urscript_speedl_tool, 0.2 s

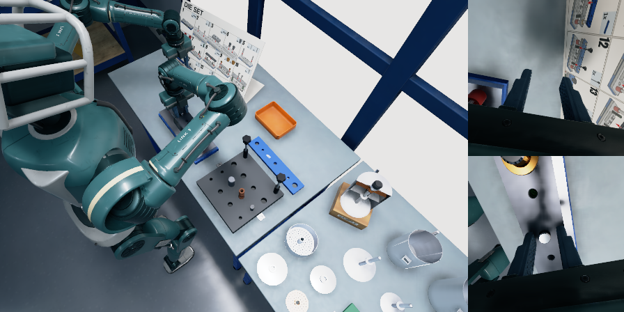R -196 839 643, 0 100 1, 81 0 59, 29. L -218 840 884, 0 100 0, 80 0 60, 40. Base. Camera 1808, 0 88 48, 100 -1 0

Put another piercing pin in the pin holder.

speedl(in_tool([-0.019, -0.001, -0.082, 0.00, 0.00, 0.00]), a=5) # right
rq_move(175) # right
speedl(in_tool([0.000, 0.000, 0.000, 0.00, 0.00, 0.00]), a=5) # left
rq_move(163) # left
set_base([0.000, 0.000, 0.00])
